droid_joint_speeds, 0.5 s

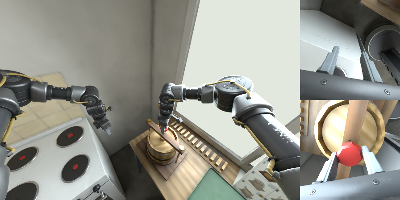R joints 95 2 -112 79 -70 9 94, 551 -47 302, 0 0 -100, -96 30 0, 49. L joints 103 41 -126 105 -61 3 -62, 499 331 293, 0 0 -100, -56 -83 0, 44. Torso joints 932. Base. Camera 135 8 861, 78 7 -62, 9 -100 0

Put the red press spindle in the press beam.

[-0.08, 0.03, 0.14, -0.03, -0.13, -0.10, 2.10, 0.65, 0.00, 0.00, 0.00, 0.00, 0.00, 0.00, 0.00, 0.60, 0.001, 0.000, 0.000, 0.000]
